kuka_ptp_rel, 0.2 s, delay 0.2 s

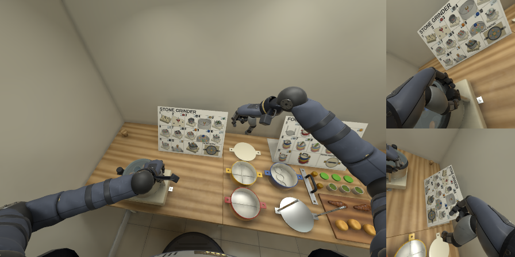R joints 47 51 -42 109 70 -71 -2, 531 -199 377, 0 0 -100, 70 71 0, 27, tips 14 18 124, 15 75 126, 6 44 74, -10 40 66, -22 39 60. L joints 27 46 -72 121 3 -76 78, 410 152 174, 0 0 -100, -100 -4 0, 28, tips 15 -25 125, 23 -67 126, 6 -70 125, -10 -40 66, -21 -39 60. Torso joints 921. Base. Head 0 49. Camera 128 0 830, 66 0 -75, 0 -100 0

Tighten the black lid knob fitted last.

R: PTP_REL {A1 -0.02, A2 0.04, A3 0.02, A4 0.08, A5 0.00, A6 0.00, A7 0.04}
R: GRIP(27.1)
L: PTP_REL {A1 -0.02, A2 0.02, A3 -0.01, A4 0.06, A5 -0.04, A6 -0.03, A7 0.03}
L: GRIP(20.3)
L: SET_thumb({thumb_x 0.0, thumb_y 2.0, thumb_z -0.5})
L: SET_index({index_x 0.1, index_y 0.7, index_z -0.3})
L: SET_middle({middle_x 0.0, middle_y 4.1, middle_z -0.9})
